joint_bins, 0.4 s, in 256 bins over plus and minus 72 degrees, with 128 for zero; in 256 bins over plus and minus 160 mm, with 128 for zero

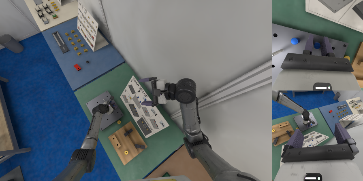R joints 11 11 -14 133 61 -88 115, 391 -53 515, 22 85 -47, 85 6 52, 94. L joints 7 4 -6 57 45 -47 106, 455 164 48, 35 -48 -81, -81 -59 0, 27. Torso joints 717. Base. Camera 216 -4 990, 36 -3 -93, -8 -100 0

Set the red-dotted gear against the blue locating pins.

128 128 128 128 128 128 128 255 129 135 120 137 135 112 120 73 128 128 128 128
